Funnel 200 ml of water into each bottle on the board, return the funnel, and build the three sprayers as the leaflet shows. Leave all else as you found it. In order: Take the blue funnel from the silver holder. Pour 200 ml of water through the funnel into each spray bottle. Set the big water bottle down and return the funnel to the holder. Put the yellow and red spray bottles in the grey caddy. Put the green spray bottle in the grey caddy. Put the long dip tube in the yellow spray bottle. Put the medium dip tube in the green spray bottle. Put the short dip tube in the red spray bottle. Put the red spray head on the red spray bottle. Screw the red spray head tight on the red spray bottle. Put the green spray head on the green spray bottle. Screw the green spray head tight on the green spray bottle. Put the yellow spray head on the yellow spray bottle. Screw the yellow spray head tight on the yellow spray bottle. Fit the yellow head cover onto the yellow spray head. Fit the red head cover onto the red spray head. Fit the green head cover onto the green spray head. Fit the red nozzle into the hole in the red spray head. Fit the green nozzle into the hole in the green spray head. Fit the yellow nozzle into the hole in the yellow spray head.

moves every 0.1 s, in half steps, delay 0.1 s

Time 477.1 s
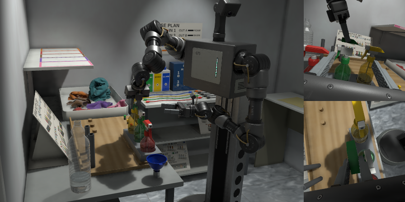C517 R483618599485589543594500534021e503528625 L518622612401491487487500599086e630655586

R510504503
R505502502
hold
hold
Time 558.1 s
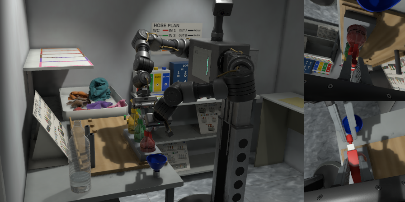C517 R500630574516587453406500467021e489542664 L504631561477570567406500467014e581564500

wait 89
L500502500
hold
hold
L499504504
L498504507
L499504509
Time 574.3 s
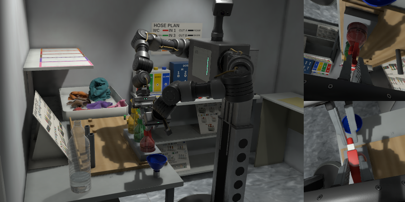C517 R499630575517587453406500467021e488542665 L503631564477570567406500467014e579564500

hold
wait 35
L500504500
hold
L501504497500500500500
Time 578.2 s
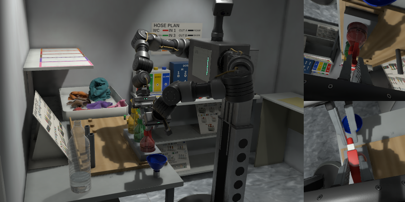C517 R500630575517587453406500467021e488542665 L503631564476570567406500467014e579564500

hold
L501504497
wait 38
L500500500500500500500
hold
hold
hold
L500500500
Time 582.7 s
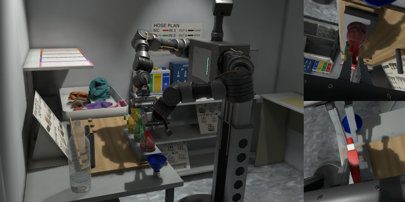C517 R500630575517587453406500467021e488542664 L503631564476570568406500467014e579565500

hold
hold
hold
L500500500500500500522
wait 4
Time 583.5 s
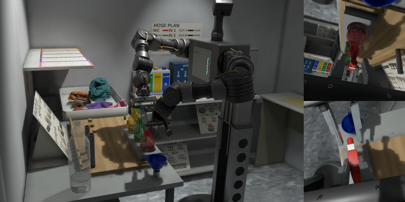C517 R499630575517587453406500467021e488542665 L503631564476570568406500467036e579565500

hold
hold
hold
L499500503
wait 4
L501498497
L504498492
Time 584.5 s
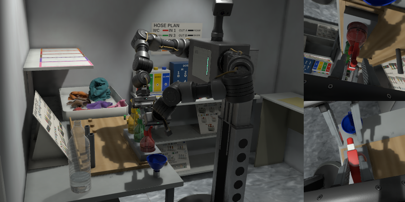C517 R499630575517587453406500467021e488542665 L503631564476570568406500467036e579565500

L504494488
R500500500 L505490485499500498500
L511486483
L519484483501498497500
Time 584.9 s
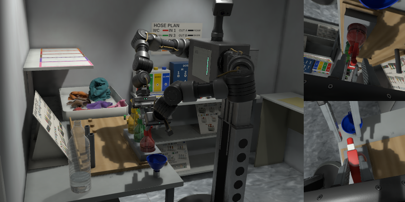C517 R500630575517587453406500467021e488542665 L505630561477570567406501467036e581563500

R500500500 L528484484507492495500
R502500499 L538488487510488492500
L547494494514484491500
L554496504517482488500
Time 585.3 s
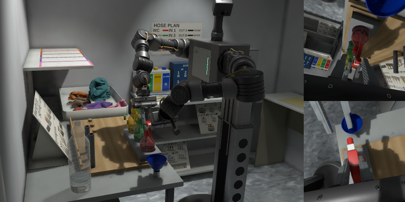C517 R500630575516587453406500467021e489542664 L511627558475568569408506461036e588563498

L563498510520478484500
L564498513524478483500
R502500499 L559504522523476481500
L550508529525478481500
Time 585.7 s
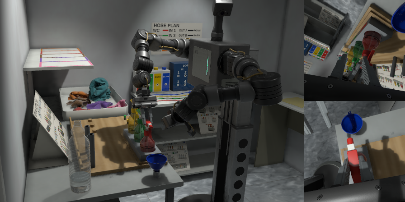C517 R500630575516587453406500467021e489542664 L523627560471560575416522450036e602565497

L538512535524478479500
L529514539524480479500
L517516547522480477500
R500500500500500500515 L510518552524482477500
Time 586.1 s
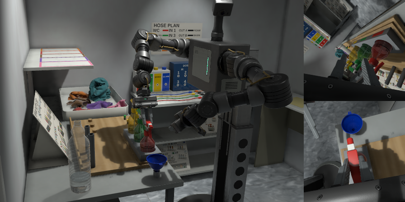C517 R500630575516587453406500467021e489541664 L530629568467552579429542443036e611567497

R500500500500500500506 L506518553524482477500
R500500500500500500516 L503516550524480477500
L503516550524480477500
R500498500500500500515 L505518549524482477500
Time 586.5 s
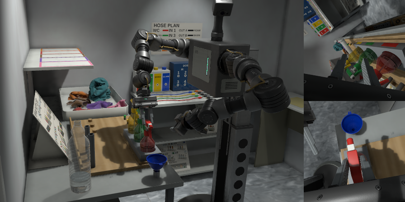C517 R500630574516587453406500467030e489541664 L531633578464544582446562443036e609571498

L507520550524482477500e478522504
L505520549524482477500
L505520551523480475500
L505520551523480475500
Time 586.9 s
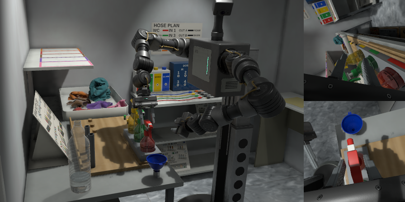C517 R500630574516587453406500467042e489541664 L532637588461536584465579449036e604575498

L505518549524482477500
L504516547524482477500
L501514544521482476500
L498512541521482476500
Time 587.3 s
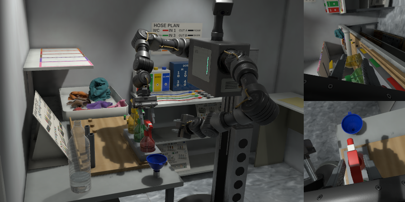C517 R500630574516587453406500467042e489541664 L533641598455530584486591460036e600583500

L493510541520482474500
L490508537521484476500
L492504524514490485500
L497502510504496494500
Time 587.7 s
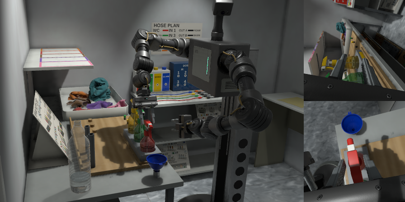C517 R500630574516587453406500467042e489541664 L531643606450526583506596473036e596591503

hold
hold
hold
L492502513509492488500e484512503
R500498500 L487506528515486478500
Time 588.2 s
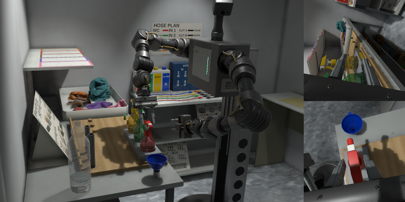C517 R500630574516587453406500467042e489541664 L531643606450526583507596474036e596592503

R501496502 L484506538520484472500
R499492503 L483504536520484474500
R499492503 L485506535520482474500
R500490500 L485506535520482472500
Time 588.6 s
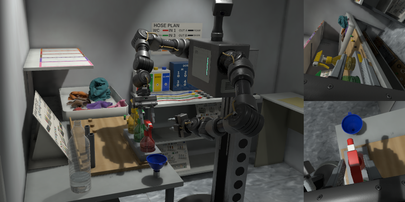C517 R500630574516587453406500467042e489541664 L528644613446524581525596488036e590599506

R501488502 L485504535520484472500
R501488502 L483504536520484474500
R499488504 L485504535520482474500
R499488504 L487504534520482472500
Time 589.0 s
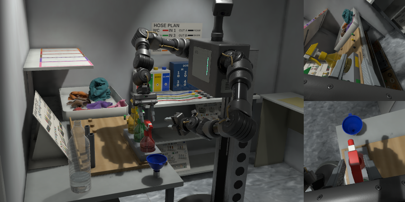C517 R500627575516587453406500467042e489539665 L525645620441524577544590505036e586606511

R499486503 L487504534520482472500e476534530
R500488500 L487506536520482474500
R498488501 L485508535520482474500
R499488503 L484506533520482474500
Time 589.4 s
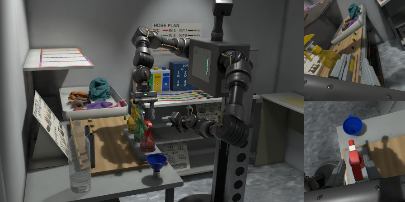C517 R500625575516587453406500467042e489537665 L522646627436525573558578524036e582614517

R499488503 L483504531519480474500
R501488502 L481504530519480474500
R501488502 L479502531517478475500
R501488502 L476500530515476476500
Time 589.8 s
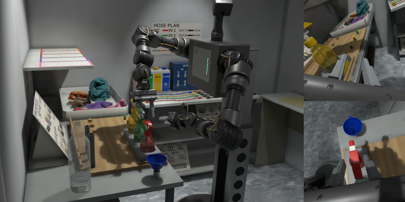C517 R500622575516587453406500467042e489535666 L518647634431527567567559545036e578624526

R501488502 L478500529514476474500
R501488502 L478500527516476473500e478536552
R501488502 L478500527517474475500e481536555
R501488502 L478500527515474476500e485540560
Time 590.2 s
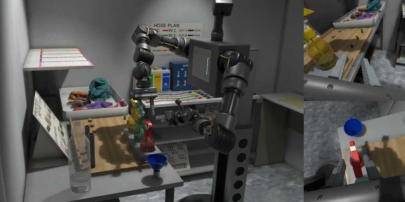C517 R499620576516587453406500467042e489534667 L514647639427533559568543560036e575630534

R499486503 L478500527515474476500
R499488504 L478502527515476476500
R499488503 L480502526514478478500
R499490503 L483500523512478479500
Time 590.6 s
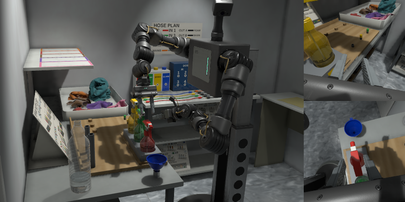C517 R499618576516587453406500467042e489532668 L509647645423540550562524575036e572637547

R498492501 L488500519510482481500
R500492500 L488500515508486487500
L491500510506490492500
L493500505502494495500
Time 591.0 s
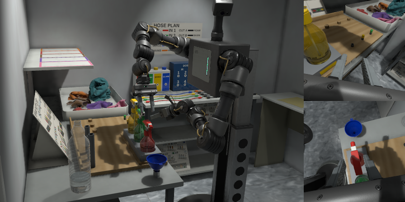C517 R499616576516587453406500467042e489531668 L506647649423546544554510584036e571643558

R498500501
hold
hold
hold
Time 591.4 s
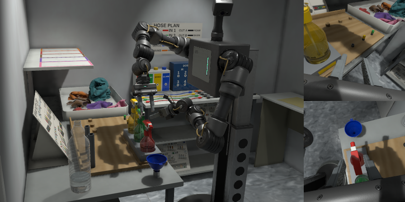C517 R499616576516587453406500467042e489531668 L505647649423547542552508585036e571644561

hold
B500500497
B500500485
B500500466
L499500504 B500500450
R498498507 B500500442
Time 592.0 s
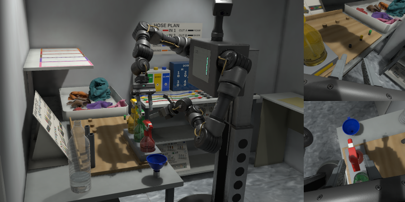C517 R496616580514587453404500471042e490531673 L505647653425547546556508583036e567644562

B500500443
B500500452
B500500469
B500500488
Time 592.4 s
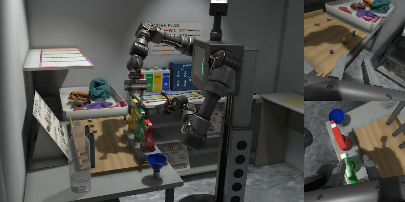C517 R484615600506587451401500487042e493531691 L505648670433547557568508573036e552644569

R502500495 L501500496
R501500496
R499500498
hold
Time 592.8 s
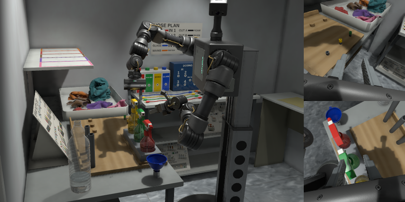C517 R483615601505587451401500489042e494531693 L505648671434547559570508571036e550644570

hold
hold
hold
hold
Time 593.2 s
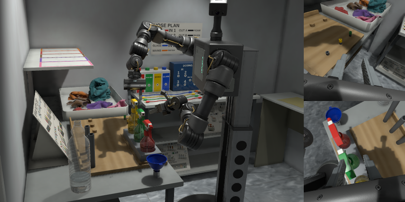C517 R483616601505587451401500489042e494531693 L505648671434547559570508571036e550644570

hold
hold
hold
hold
hold
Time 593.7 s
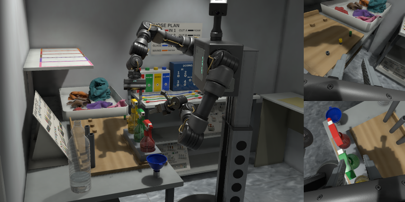C517 R483616601505587451401500489042e494531693 L505648671434547559570508571036e550644570

hold
hold
hold
hold
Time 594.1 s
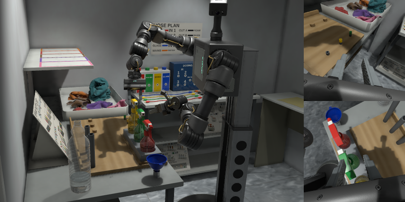C517 R483616601505587451401500489042e494531693 L505648671434547559570508571036e550644570

hold
hold
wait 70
R502500499500498500500 L495500504499498498500
R504500501500496500500 L488502508
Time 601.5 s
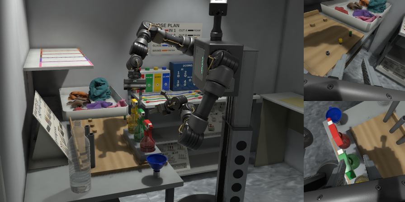C517 R483616601505587451401500489042e494531693 L505648671434547559570508571036e550644570

R507502502500494500500 L476502517498494494500
R511502502500490500500 L464504525497492491500
R515502501500486500500 L451504536495488487500
R518502502500484500500 L443506543493486486500
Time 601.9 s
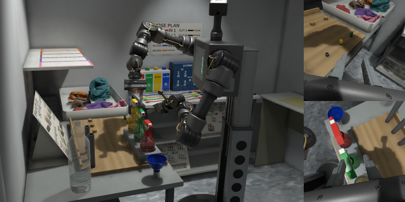C517 R484616601507587451401500485042e494531693 L501648674434550556567506574036e546643575

R518504502497484499500 L441504548495484485500
R520506502497484499500 L441504550495484485500
R518510502500484500500 L440506551494484483500
R515512501500488500503 L439508549494484483500
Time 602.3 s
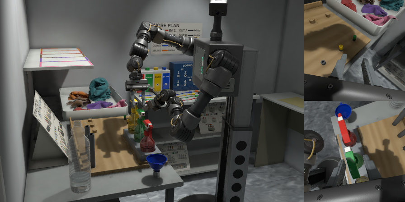C517 R488617602513586452404500474042e494532693 L489649684434559546559503580036e542643589

R511514500500492500500 L441510544495486485500
R506516500 L446512540495488487500
R502512499500498500495 L467508527e484484539
L486502509e475486500
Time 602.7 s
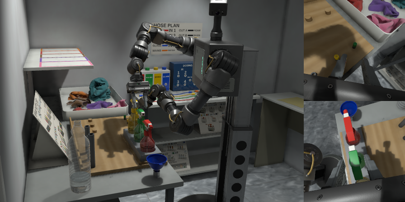C517 R490619602516587453405500467045e494533692 L477651693437568537551500586036e543642608

Le474488480
R501500497 L497500499500500500500
R502506499 L487506511499498498500e484488508
R502514499500500500497 L473514525499496496500e486486526
